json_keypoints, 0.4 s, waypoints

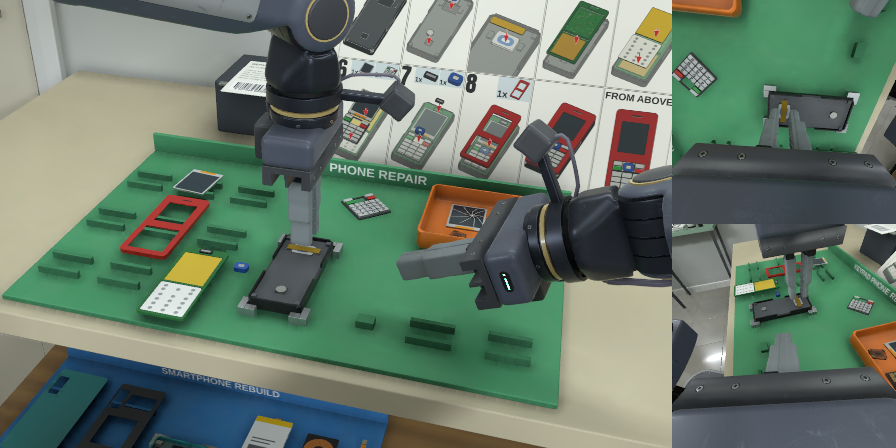R 493 107 60, -21 86 -45, 97 24 0, 0. L 493 239 47, 0 0 -100, -91 -41 0, 12. Camera -16 -212 468, 66 53 -52, 64 -77 2
{"right": {"points": [519.0, 3.4, 114.8, 483.7, 104.8, 60.2, 503.1, 109.6, 60.2]}, "left": {"points": [493.4, 239.1, 166.9, 478.6, 232.2, 46.9, 508.1, 245.4, 46.9]}}

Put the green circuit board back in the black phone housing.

{"right": {"points": [519.0, 3.5, 114.7, 483.3, 104.7, 60.2, 503.5, 109.7, 60.1]}, "left": {"points": [487.3, 242.9, 171.4, 456.0, 224.1, 51.5, 518.2, 260.8, 51.3]}}
